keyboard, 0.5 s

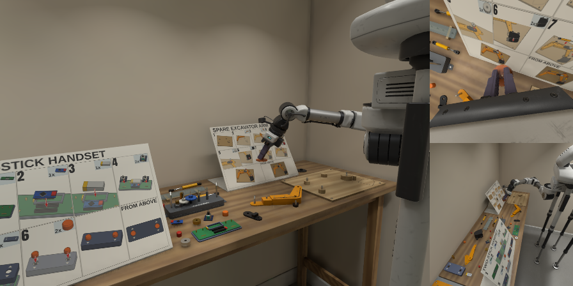R 197 240 1030, -43 87 26, 51 0 86, 12. Base. Camera 379, -1 17 99, 100 3 0

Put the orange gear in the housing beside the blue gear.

> a112 f3 s83 q2 x12
